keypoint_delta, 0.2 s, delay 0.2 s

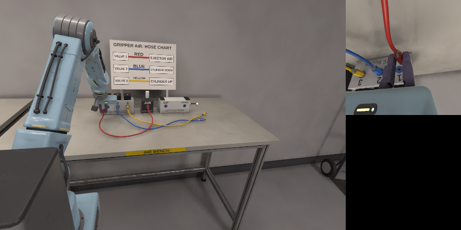R -342 413 896, -8 96 26, -97 -1 -25, 14. Base. Camera 472, 3 42 91, 100 -8 0

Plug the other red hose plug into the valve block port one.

R506500509486500496513500503
